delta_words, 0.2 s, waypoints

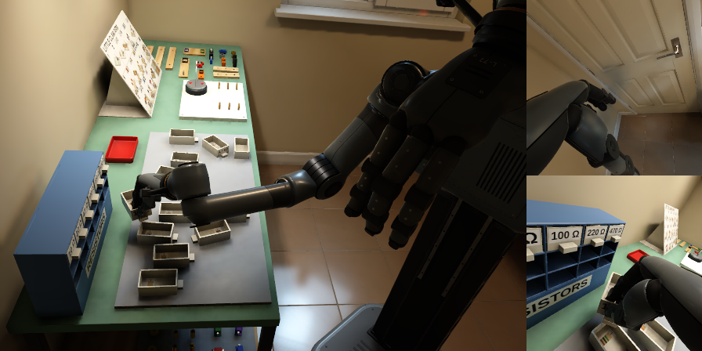R -230 702 743, -37 93 -6, -50 -14 86, 0, tips 16 39 123, 24 52 125, 6 52 124, -13 40 60. L 160 232 302, 0 100 0, 75 0 66, 96, tips 17 13 122, 29 -106 123, 6 -107 125, -18 -107 121. Camera 812, 6 61 79, 99 -11 0

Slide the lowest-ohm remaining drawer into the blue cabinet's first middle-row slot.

R right 6 up 5 near 27 tipaway 1 ccw 9t505532483i498480491m500484491r500501497 L right 0
